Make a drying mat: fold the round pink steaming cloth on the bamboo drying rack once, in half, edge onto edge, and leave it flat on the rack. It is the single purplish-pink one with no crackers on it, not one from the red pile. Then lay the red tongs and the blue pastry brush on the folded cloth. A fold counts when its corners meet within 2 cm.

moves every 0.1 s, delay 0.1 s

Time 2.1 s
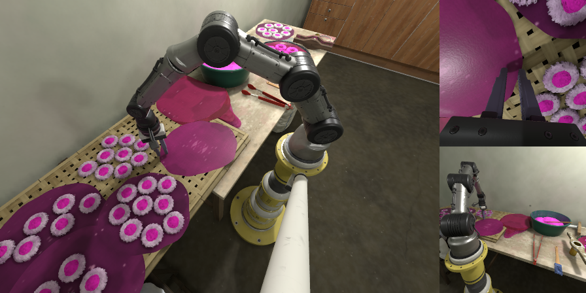C555 R443646342500600500405500470018e500537338

R500501500
R499504499501501500500
R498506498
R499505499
R500504500
hold
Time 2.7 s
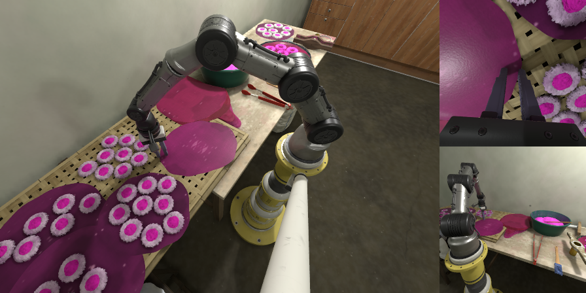C555 R443648342500600501404500471018e499538337

R500502500500500500491
R500503500
hold
hold
R501502500500500499497
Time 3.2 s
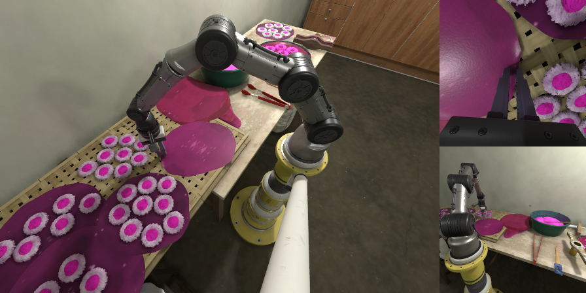C555 R443648342500600501404500471009e499538337

hold
R501503500500500500504
hold
R501503500500500500495
hold
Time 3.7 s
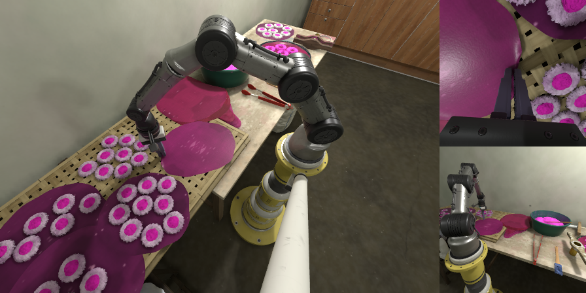C555 R443648342500600501404500471004e499539337

hold
hold
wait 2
R500497500499500499510
R501494500499500499520
R498494500
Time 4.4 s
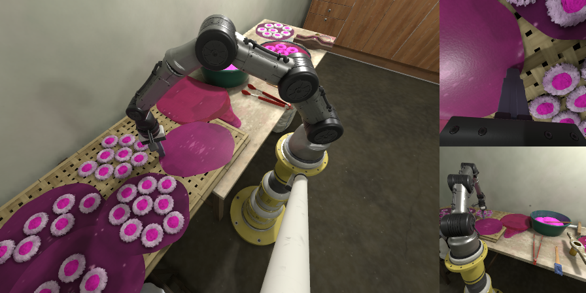C555 R443647342501600500404501471000e499538337

R496496499
R495498498
R496500498
hold
hold
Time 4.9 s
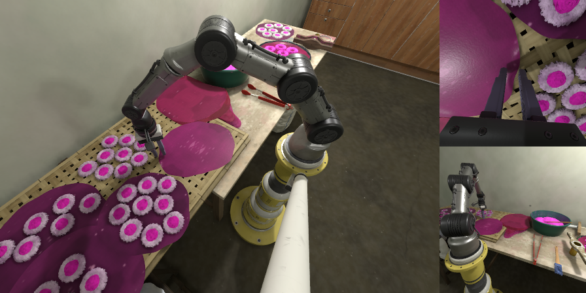C555 R441646341501600500404501471020e498539337

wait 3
R501501501500500500504
R503504502
R504505502
hold
R501501500
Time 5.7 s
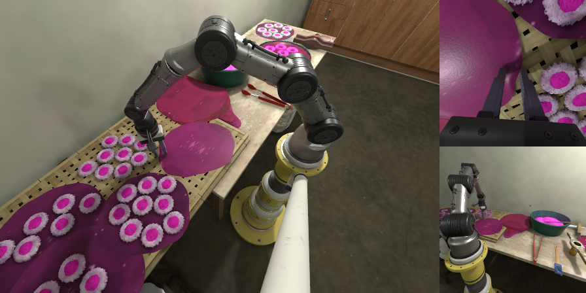C555 R442647342501600500404500471024e498539337

R500502500500500501500
R500503500
R500503500
R500503500500500500490
R500504500500500500490
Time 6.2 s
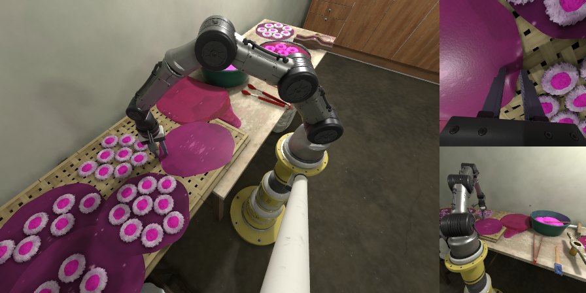C555 R442648342500600500404500471023e499539337

hold
R501504499500500499504
R501504499500500500497
hold
R501504500
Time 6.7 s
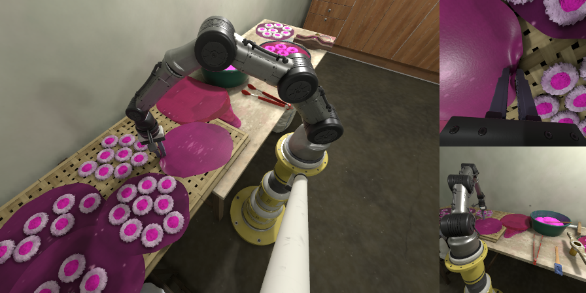C555 R442648341499600500404499471012e498539337

hold
R501503500500500499495
hold
R501503500500500500504
hold
R501503500500500500495
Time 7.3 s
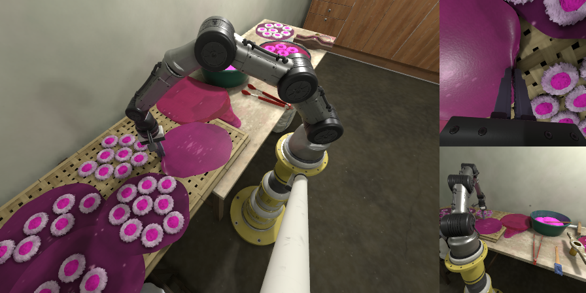C555 R442648342500600500404500471006e498539337

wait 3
R501504500
hold
hold
R505492501
R511484503
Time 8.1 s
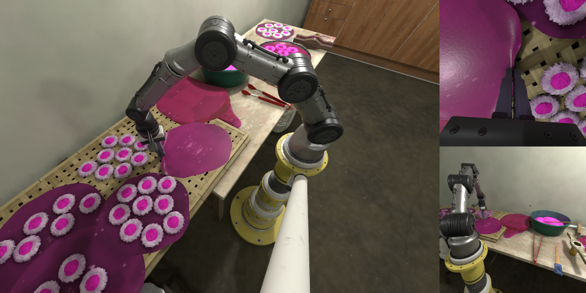C555 R442648342500600500404500471002e498539337

R518477506
R527476508
R535479510
R543486512
R546497514
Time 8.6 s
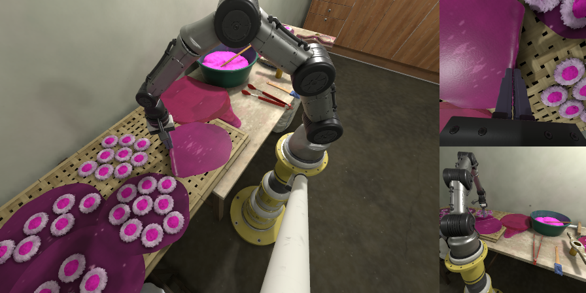C555 R454637345499600500404499471002e510527339

R546507514
R547511514500500499500
R547511514
R547511514
R546510514
